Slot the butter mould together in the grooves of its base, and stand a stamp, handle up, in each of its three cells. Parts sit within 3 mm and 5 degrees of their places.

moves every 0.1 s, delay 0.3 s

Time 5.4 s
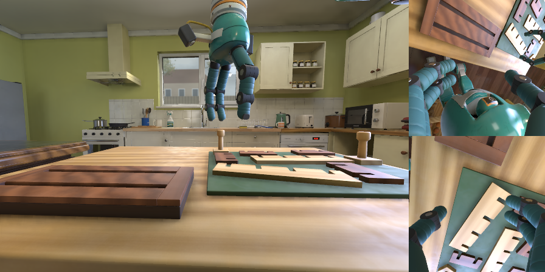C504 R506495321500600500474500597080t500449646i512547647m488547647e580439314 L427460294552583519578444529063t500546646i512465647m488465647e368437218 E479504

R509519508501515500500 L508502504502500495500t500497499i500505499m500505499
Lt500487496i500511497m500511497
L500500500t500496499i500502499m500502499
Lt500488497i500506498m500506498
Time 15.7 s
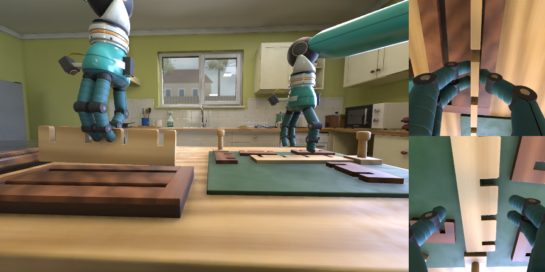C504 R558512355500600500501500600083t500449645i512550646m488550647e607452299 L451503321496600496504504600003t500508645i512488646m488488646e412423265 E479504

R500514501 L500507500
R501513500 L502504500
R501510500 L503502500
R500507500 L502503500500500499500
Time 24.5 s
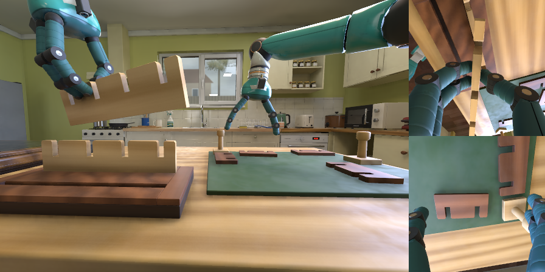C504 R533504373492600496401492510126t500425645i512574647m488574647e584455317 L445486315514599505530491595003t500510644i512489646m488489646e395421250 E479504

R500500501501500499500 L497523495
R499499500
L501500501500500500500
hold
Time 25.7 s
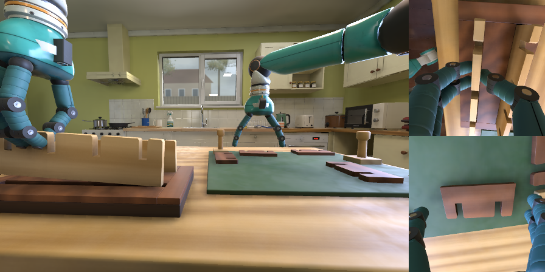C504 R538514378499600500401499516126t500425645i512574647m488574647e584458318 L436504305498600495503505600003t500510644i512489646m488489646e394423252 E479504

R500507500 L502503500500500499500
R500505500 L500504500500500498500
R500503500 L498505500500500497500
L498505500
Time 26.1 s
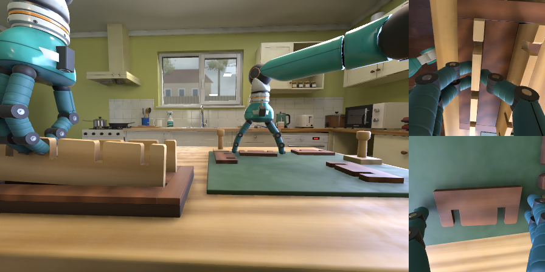C504 R538519378499600500401499516126t500425645i512574647m488574647e584460318 L437506305498600494503506600003t500510644i512489646m488489646e394424253 E479504

hold
L500501500500500499500
Ri500499500m500499500
hold
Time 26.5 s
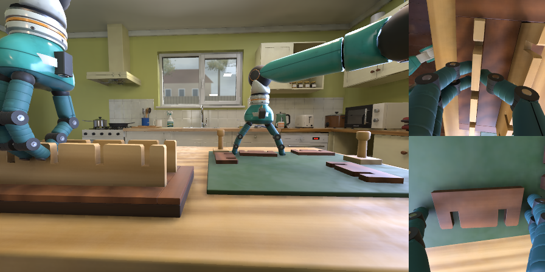C504 R538520378499600500401499516126t500424645i512574647m488574647e584460318 L437508305501600494503506600003t500510644i512489646m488489646e392426253 E479504

Rt500505501i500495500m500495500 L500500500t500479488i500519491m500519491
Rt500513500i500488500m500488500 Lt500492497i500507498m500507498
Ri500488500m500488500 Lt500501500i500499500m500499500
Rt500512500i500489500m500489500 Lt500502500i500498500m500498500
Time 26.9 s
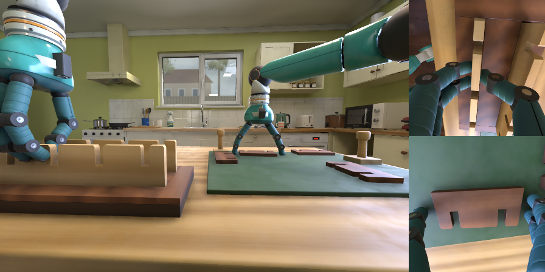C504 R538520378499600500401499516126t500424645i512574647m488574647e584460318 L437508305502600494503506600003t500510644i512489646m488489646e392426253 E479504

Rt500510501i500496500m500495500 Lt500503500i500497500m500497500
Rt500503501i500499500m500499500 Lt500503500i500496500m500496500
Rt500512504i500490502m500489502 Lt500514500i500488500m500488500
Rt500526504i500478502m500477502 Li500488500m500488500
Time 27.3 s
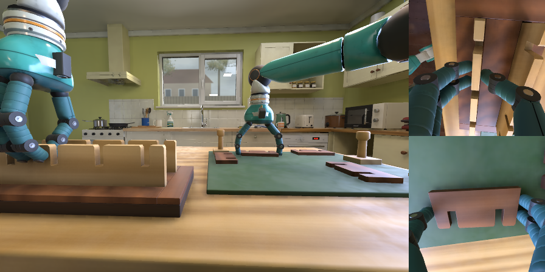C504 R538520378499600500401499516110t500434644i512561647m488562646e584460318 L437508305502600494503506600008t500512645i512487646m488487646e392426253 E479504

Rt500538502i500469501m500469501 Lt500511501
hold
Rt500540498i500468499m500469499
Ri500469499
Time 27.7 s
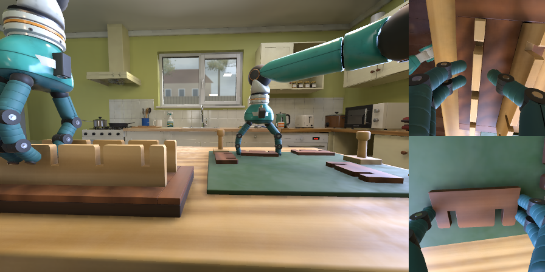C504 R538520378499600500401499516106t500436646i512560647m488559647e584460318 L437508305502600494503506600031t500525645i512477646m488476647e392426253 E479504

Rt500538499i500470500m500470500
Rt500535500i500472500m500473500
Rt500530501i500476500m500476500
R501502500t500524502i500480501m500481501 L500498501500499500500
R501494500t500522502i500482501m500483501 L502484503500495499500
R501482499t500519502i500484501m500485501 L505469506501488497500
R498463498500501501500t500517502i500486501m500486501 L509466510502478493500e502487490
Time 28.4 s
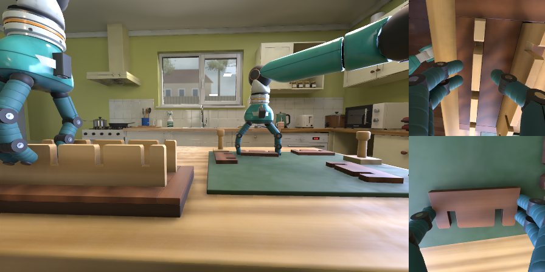C504 R538520378499600500401499516105t500436646i512559647m488559647e584460318 L437508305502600494503506600036t500527646i512474646m488474647e392426253 E479504

R494451495499503502500m500487501 L512472512502471490500
R483451488497510507500t500517502i500487501 L513475514501467488500
R471459479494516511500i500486501e500485496 L513476515500466487500
R462469472492521514500t500518502i500485501m500486501e502488496 L514478514498467487500e497499496
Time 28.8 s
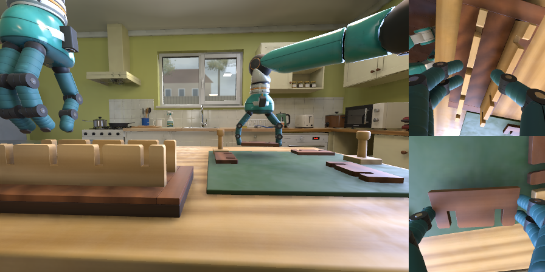C504 R537509377498600500401498517106t500435645i512559647m488559647e583457318 L440497308510599497480505598036t500527646i512474646m488474647e392423250 E479504

R457476469490524515500e504493496 L515479515497468486500e495504499
R455482467487525515500 L515481515495468485500
R453484467485524516500 L515480516494468484500
R453487467484524516500 L516481515492469484500
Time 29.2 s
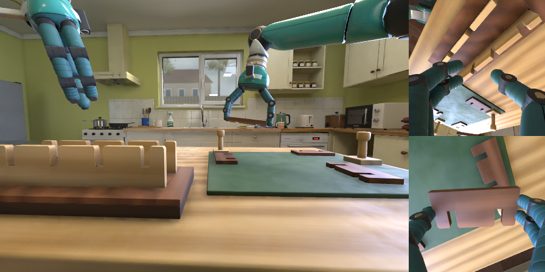C504 R524493367481598494410485542106t500435645i512559647m488559647e583451316 L446487315528596506437514577036t500527646i512474646m488474647e392421248 E479504

R454487466482524515500e504500498 L516481515491470483500
R454488466480523514500 L517482515490471482500
R455489467480521513500 L518483515488471482500
R461491471481517512500 L519484517487472481500
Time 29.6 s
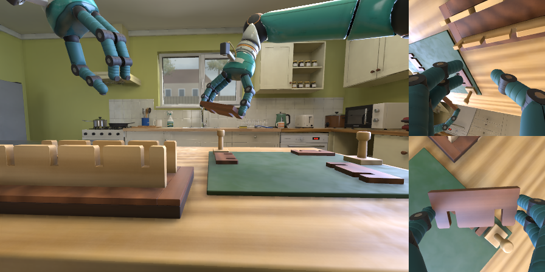C504 R503486353456588485436481574106t500435645i512559647m488559647e585451316 L453478321545588514416537538036t500527646i512474646m488474647e392421248 E480504

R469494477484513509500 L520488517487475481500
R482497488491507505500 L522498516489480485500e508500509
L523507514492487489500
R500500500499501501500 L516507508496493494500
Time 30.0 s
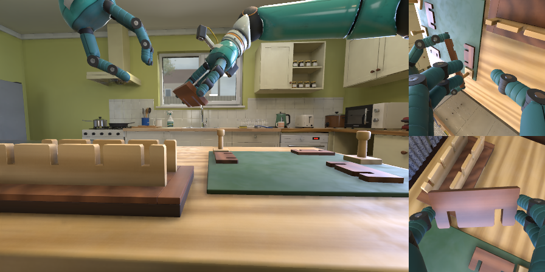C504 R486481340436574477462495592106t500435645i512559647m488559647e586452315 L462470329560577521422563494036t500527646i512474646m488474647e393421249 E480504

L506503503
R500500500500500501500
hold
hold
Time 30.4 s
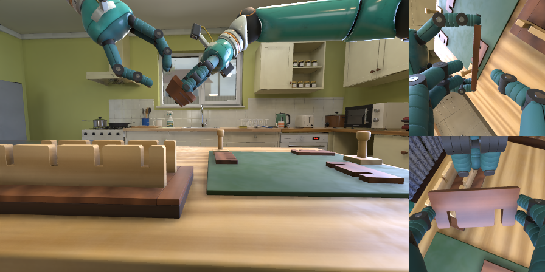C504 R482481337433571476466500594106t500435645i512559647m488559647e586453316 L469472333566571524434571475036t500527646i512474646m488474647e396422253 E479504

L505504500500501501500t500495500i500504500m500504500
L510508500m500505500
L514512501500501501500t500495500i500505500m500505500
Rt500517502i500486501 L514515503t500495500i500505500m500505500
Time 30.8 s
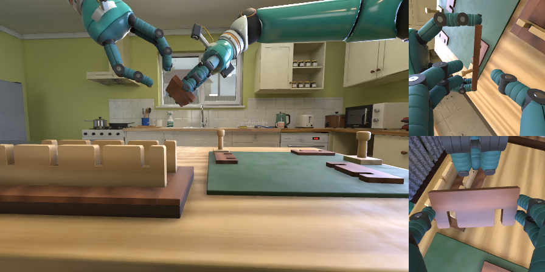C504 R482481338433570476466499594106t500435645i512559647m488559647e586453316 L470472333566571525434571475036t500527646i512474646m488474647e396422253 E479504

L511513503t500495500i500504500m500505500
L507508502t500495500i500504500m500505500
L503503501t500495500i500504500m500505500
Lt500495500i500504500m500505500
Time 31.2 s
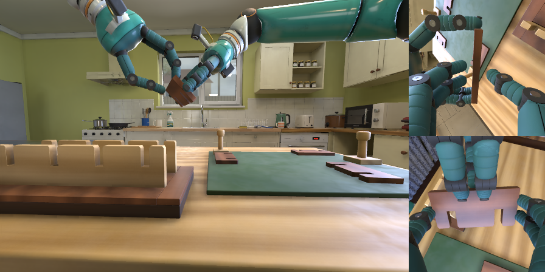C504 R482481338433570476466499594106t500435645i512559647m488559647e586453316 L475477334566571524433570476024t500521646i512480646m488480647e399422256 E479504

Lt500495500i500505500m500505500
Lt500495500i500505500m500505500
Lt500495500i500505500m500505500
Rt500516502m500487501 Lt500495500i500505500m500500499
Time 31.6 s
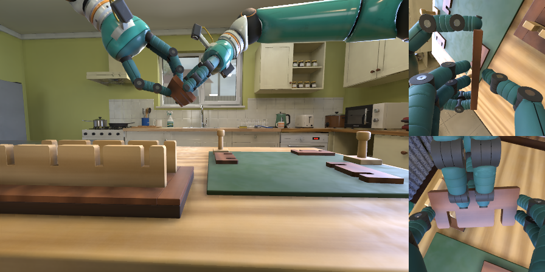C504 R482481338433570476466499594106t500435645i512559647m488559647e586453316 L476479335566571524433570476013t500515646i512484646m488485647e400423257 E479504

Lt500494497i500504498m500505498
Lt500482490i500513494m500515493
Ri500487501 Lt500472482i500522488m500524488
Lt500470480i500525487m500526487
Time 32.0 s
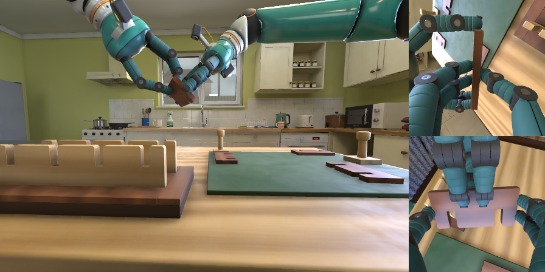C504 R482481338433570476466499594106t500435645i512559647m488559647e586453316 L476479335566571524433570476007t500511646i512487647m488487647e400423257 E479504

Rt500512502i500490501m500491501 Lt500471481
R500500500t500504501i500497501m500497501 L499500500
R499500500t500499500i500501500m500501500 L498500499
R498500499t500498500i500502500m500502500 L498500499500500501500
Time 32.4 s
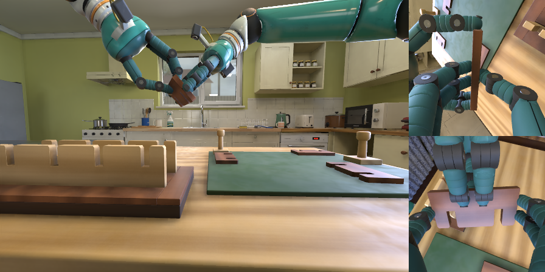C504 R482481338433570476466499594106t500435645i512559647m488559647e586453316 L476479335566571524433570476003t500509644i512488646m488488646e400423257 E479504

R501498500501499500500t500497500i500503500m500503500 L498500499
R516490502504496499500t500496500i500504500m500504500
R532484505509492499500t500491500i500512500m500512500 L497500499500500501500
R542494502517483499500t500493500i500512500m500512500e522493485 L484501494500503507500
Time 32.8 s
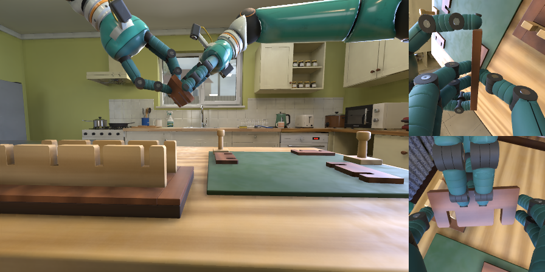C504 R482481337433570476466499594111t500432645i512561647m488561647e586453316 L476479334565572524432570476003t500509644i512488646m488488646e400423257 E479504

R545508498524474498500t500496500i500508500 L468503487500506515500
R545515495527470497500t500500501 L456505482499509521500e496490487
R545516494526468497500 L451506479498510523500e491496489
R545517494525466496500t500501500 L447507479497511524500e489500490
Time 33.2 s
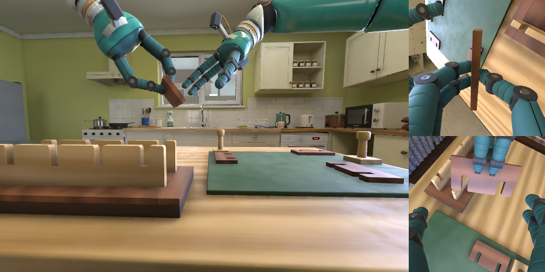C504 R496478338438575478449483584126t500424645i512573647m488573647e591451312 L471479332561576522427564478003t500509644i512488646m488488646e399422256 E479504

R544517495524466496500t500501500 L446508479496512524500e489502492
R543517494522465495500 L446510479494512523500e491502494
R543516494521464494500 L449512480494512522500e491504495
R542518495519463494500 L459517483494510519500e492507498
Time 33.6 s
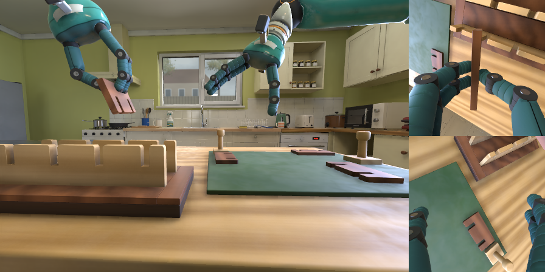C504 R516485336451586483417461540126t500425646i512574647m488574647e602451304 L449482323535593512407536489003t500509644i512488646m488488646e396419250 E479504

R542519495517463493500 L470520487495507514500e495506500
R543519495516462493500 L484514493497504508500
R544518495515461493500 L495505497
R544518496513461492500 L501500499
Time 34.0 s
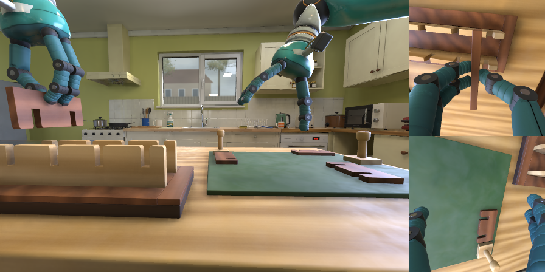C504 R535493334466593488409464480126t500425646i512574647m488574647e611450295 L429489315508600501400508503003t500509644i512488646m488488646e391422248 E479504

R544519495511461491500 L501500499
R543519494510461491500
R542519493508461490500
R537520494506465491500
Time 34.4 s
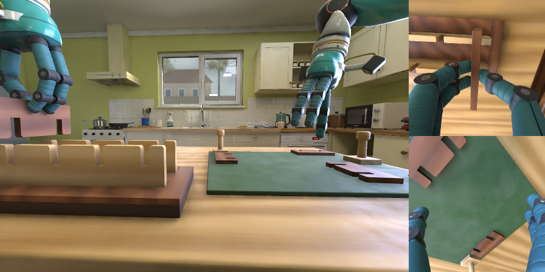C504 R554501332482598494433483428126t500425646i512574647m488574647e617448285 L426491314503600499400503505003t500509644i512488646m488488646e391422248 E479504

R530519496504472493500 L501499500
R517512498502484495500
R506504499 Lt500472483i500525487m500526487
R500501500
